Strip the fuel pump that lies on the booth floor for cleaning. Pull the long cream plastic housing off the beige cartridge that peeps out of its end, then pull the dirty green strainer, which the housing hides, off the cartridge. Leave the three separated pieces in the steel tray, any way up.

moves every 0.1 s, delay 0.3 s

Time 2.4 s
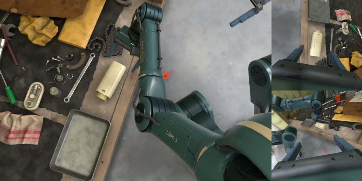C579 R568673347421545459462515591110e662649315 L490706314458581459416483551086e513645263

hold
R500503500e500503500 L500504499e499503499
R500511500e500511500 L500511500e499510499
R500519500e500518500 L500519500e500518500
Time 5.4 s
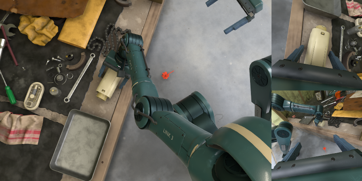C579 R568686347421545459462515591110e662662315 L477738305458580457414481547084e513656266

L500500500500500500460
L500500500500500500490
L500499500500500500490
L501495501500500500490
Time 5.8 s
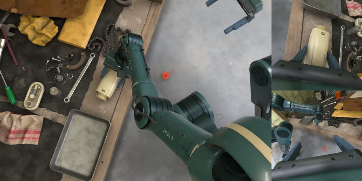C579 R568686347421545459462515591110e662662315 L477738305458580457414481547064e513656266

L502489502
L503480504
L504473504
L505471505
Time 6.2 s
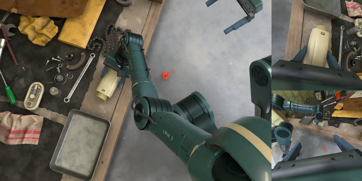C579 R568686347421545459462516591110e662662315 L477737306458580457414481547063e512656265

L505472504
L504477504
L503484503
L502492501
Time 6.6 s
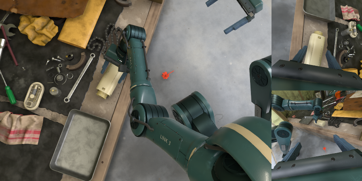C579 R568686347421545459462516591110e662662315 L479726308458580457414480547064e510657261

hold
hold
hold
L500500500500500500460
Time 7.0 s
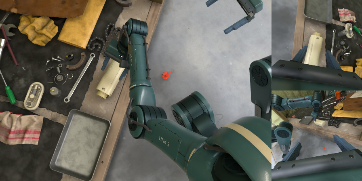C579 R568686347421545459462516591110e662662315 L480720309458580457414481547064e509657260

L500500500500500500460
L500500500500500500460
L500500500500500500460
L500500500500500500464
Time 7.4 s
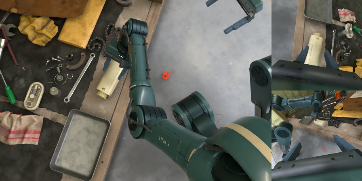C579 R568686347421545459462516591110e662662315 L480720309458580457414481547053e509657260

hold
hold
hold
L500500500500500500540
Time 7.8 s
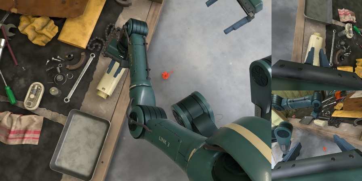C579 R568686347421545459462516591110e662662315 L480720309458580457414481547013e509657260

L500500500500500500540
L500500500500500500540
L500500500500500500540
L500500500500500500540
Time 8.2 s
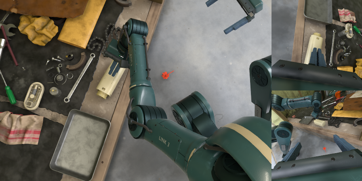C579 R568686347421545459462516591110e662662315 L480720309458580457414481547007e509657260

L500500500500500500540
L500500500500500500540
L500500500500500500538
hold
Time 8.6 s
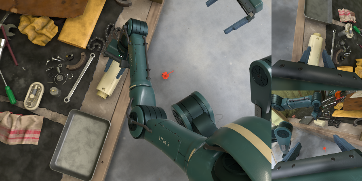C579 R568686347421545459462516591110e662662315 L480720309458580457414481547039e509657260

hold
hold
hold
hold
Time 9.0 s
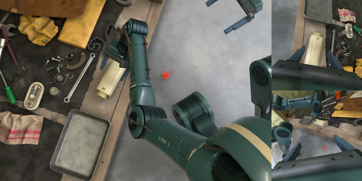C579 R568686347421545459462516591110e662662315 L480720309458580457414481547079e509657260

hold
L502506505
L504514508
L503524507500500500503
L499531504
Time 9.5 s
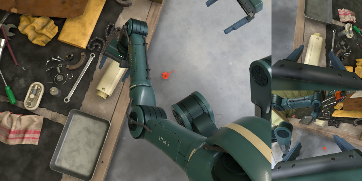C579 R568686347421545459462515591110e662662315 L480720309458580457414481547086e509657260

L494531498
L491526491500501500495
L490520489
L493515492
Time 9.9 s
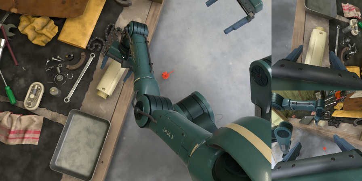C579 R568686347421545459462516591110e662662315 L481729311458580456414481547089e513656267

L496508496
hold
L500500500
L500500500500500500460
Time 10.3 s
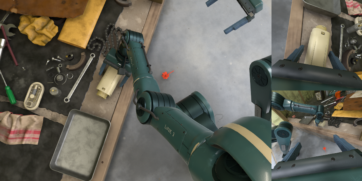C579 R568686347421545459462515591110e662662315 L477739307458580456414481548084e514655269

L500500500500500500460
L500500500500500500460
L500500501500500500460
L500500500500500500490
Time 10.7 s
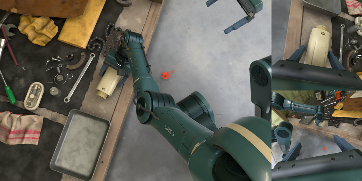C579 R568686347421545459462516591110e662662315 L477739307458580457414481548073e514655269

L500500500500500500490
L501499500500499500490
L501495501
L502488502
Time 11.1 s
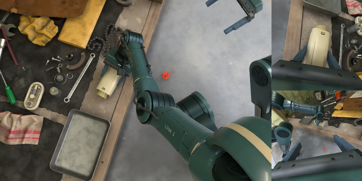C579 R568686347421545459462516591110e662662315 L477739307458580457414481548063e514655269

L503480503
L505473504500501500500
L505470505
L505472504
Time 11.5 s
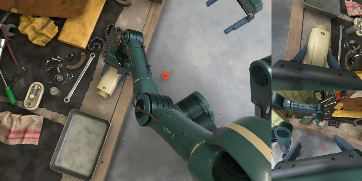C579 R568686347421545459462516591110e662662315 L477737308458580456414481547063e513655268

L504477504
L502484503
L501492501
hold
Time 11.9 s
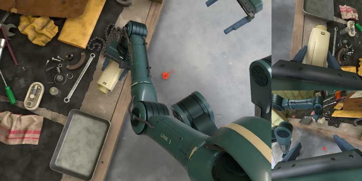C579 R568686347421545459462516591110e662662315 L480724310458580457414481548063e510657262

hold
hold
R497499498500500500460 L501496500500496500500
R495499497501500500460 L502491499501490499500
R493498496501499499461 L503485497502484499500
